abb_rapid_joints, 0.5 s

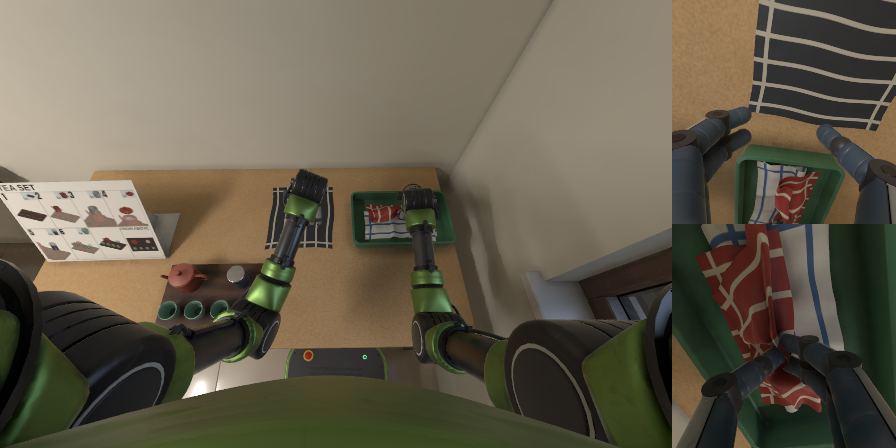R joints -1 7 92 -11 -54 -164, 599 -233 838, 10 -2 -99, -97 20 -10, 0, tips 0 -6 146, 12 4 147, -12 4 147. L joints -20 9 103 -16 -76 -155, 554 80 914, 0 -1 -100, 99 10 0, 61, tips 0 40 146, 12 -38 146, -12 -38 146. Torso joints 667. Base. Camera 99 1 1655, 48 1 -88, 2 -100 0
T_ROB_R: MoveAbsJ [-0.9,6.6,91.9,-11.2,-53.5,-164.4], vmax, fine, tool0;
T_ROB_R: g_MoveTo 0.0;
T_ROB_R: Set_thumb [0.0,-6.2,146.1];
T_ROB_R: Set_index [11.5,4.1,146.8];
T_ROB_R: Set_middle [-11.5,4.2,146.7];
T_ROB_L: MoveAbsJ [-20.0,9.1,103.1,-16.4,-75.6,-155.3], vmax, fine, tool0;
T_ROB_L: g_MoveTo 60.6;
T_ROB_L: Set_thumb [0.0,39.6,145.5];
T_ROB_L: Set_index [11.5,-38.1,146.4];
T_ROB_L: Set_middle [-11.5,-38.1,146.5];
Set_torso [666.9];
Set_base [0.0,0.0,0.0];

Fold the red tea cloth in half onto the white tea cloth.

T_ROB_R: MoveAbsJ [-1.1,13.5,96.6,-10.5,-68.6,-165.6], vmax, fine, tool0;
T_ROB_R: g_MoveTo 0.4;
T_ROB_R: Set_thumb [0.0,25.9,124.2];
T_ROB_R: Set_index [11.5,-20.2,132.4];
T_ROB_R: Set_middle [-11.5,-20.3,132.7];
T_ROB_L: MoveAbsJ [-21.5,4.6,108.5,-20.8,-71.1,-150.1], vmax, fine, tool0;
T_ROB_L: g_MoveTo 57.4;
T_ROB_L: Set_thumb [0.0,36.9,145.5];
T_ROB_L: Set_index [11.5,-36.0,146.4];
T_ROB_L: Set_middle [-11.5,-36.0,146.5];
Set_base [-0.1,0.2,0.0];
